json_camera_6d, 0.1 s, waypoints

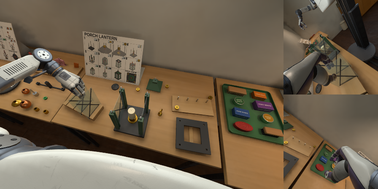R 482 46 393, 0 57 82, 26 -79 55, 22, tips 15 21 124, 15 73 125, 6 43 74, -10 40 66, -21 40 59. L -333 2 655, 14 62 77, -88 -27 38, 22, tips 15 -28 124, 23 -65 125, 7 -65 126, -10 -40 65, -22 -39 60. Base. Head 14 55. Camera 1455, 0 -57 -82
{"right": {"position": [0.482, 0.046, 0.393], "rotation": [-0.966, -0.212, 0.149, 0.259, -0.794, 0.551], "gripper": 0.022, "thumb": [0.015, 0.021, 0.124], "index": [0.015, 0.073, 0.125], "middle": [0.006, 0.043, 0.074], "ring": [-0.010, 0.040, 0.066], "little": [-0.021, 0.040, 0.059]}, "left": {"position": [-0.333, 0.002, 0.655], "rotation": [-0.446, 0.738, -0.506, -0.884, -0.271, 0.382], "gripper": 0.022, "thumb": [0.015, -0.028, 0.124], "index": [0.023, -0.065, 0.125], "middle": [0.007, -0.065, 0.126], "ring": [-0.010, -0.040, 0.065], "little": [-0.022, -0.039, 0.060]}, "base": [0.000, 0.000, 0.000], "head": [0.240, 0.961]}

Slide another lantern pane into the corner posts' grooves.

{"right": {"position": [0.481, 0.045, 0.393], "rotation": [-0.966, -0.211, 0.149, 0.258, -0.793, 0.552], "gripper": 0.022, "thumb": [0.015, 0.021, 0.124], "index": [0.015, 0.073, 0.125], "middle": [0.006, 0.044, 0.074], "ring": [-0.010, 0.040, 0.065], "little": [-0.021, 0.040, 0.060]}, "left": {"position": [-0.333, 0.003, 0.657], "rotation": [-0.446, 0.735, -0.511, -0.884, -0.272, 0.381], "gripper": 0.022, "thumb": [0.015, -0.028, 0.125], "index": [0.023, -0.065, 0.125], "middle": [0.007, -0.065, 0.126], "ring": [-0.010, -0.040, 0.067], "little": [-0.021, -0.039, 0.060]}, "base": [0.000, 0.000, 0.001], "head": [0.251, 0.958]}
